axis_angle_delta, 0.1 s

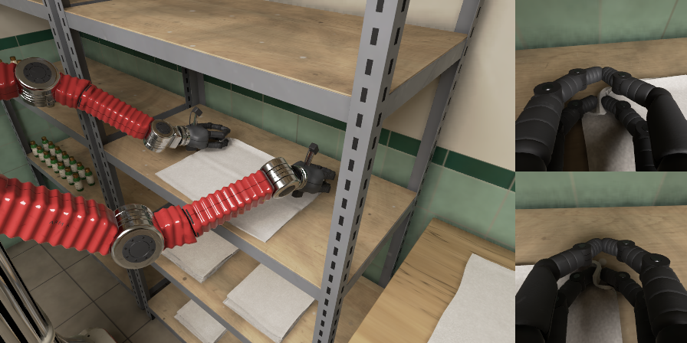R 781 -496 978, 88 -1 -47, 0 -100 1, 0, tips 18 -4 146, 18 6 146, -18 5 145, -18 -10 148. L 767 -123 979, 93 -18 -32, -19 -98 0, 0, tips 18 6 145, 18 -5 146, -18 -10 147, -18 7 147. Camera 36 -890 1580, 62 53 -58, 65 -76 0

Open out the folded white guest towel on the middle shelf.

right position: 0.1 -0.6 -0.5; rotation: -0.55 0.79 -0.27 0.2; gripper: 3.6; thumb: 0.0 -2.2 0.0; index: 0.0 2.2 0.0; middle: 0.0 2.5 0.1; ring: 0.0 -1.9 -0.2
left position: 0.0 0.5 -0.4; rotation: 0.00 0.04 1.00 1.5; gripper: 3.6; thumb: 0.0 2.2 0.1; index: 0.0 -2.3 0.0; middle: 0.0 -1.9 -0.1; ring: 0.0 2.2 -0.1
